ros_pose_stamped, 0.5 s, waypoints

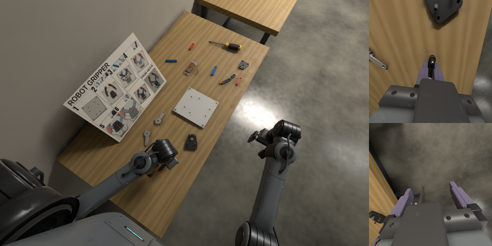R 536 -177 69, 0 0 -100, 0 -100 0, 94. L 262 146 44, 0 0 -100, -34 -94 0, 15. Base. Camera 206 29 835, 29 18 -94, 53 -85 0
right_pose: {position: {x: 0.5357, y: -0.1767, z: 0.0694}, orientation: {x: -1.000, y: 0.000, z: 0.000, w: 0.000}}
right_gripper: {position: 0.0940}
left_pose: {position: {x: 0.2619, y: 0.1463, z: 0.0436}, orientation: {x: 0.985, y: -0.173, z: 0.001, w: 0.000}}
left_gripper: {position: 0.0153}
base: {forward: 0.0000, left: 0.0000, turn_left: 0.000}

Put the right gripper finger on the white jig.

right_pose: {position: {x: 0.5358, y: -0.1768, z: 0.0693}, orientation: {x: -1.000, y: 0.000, z: 0.000, w: 0.000}}
left_pose: {position: {x: 0.2614, y: 0.1461, z: 0.0655}, orientation: {x: 0.985, y: -0.173, z: -0.001, w: 0.000}}
left_gripper: {position: 0.0076}
base: {forward: 0.0000, left: 0.0001, turn_left: 0.000}
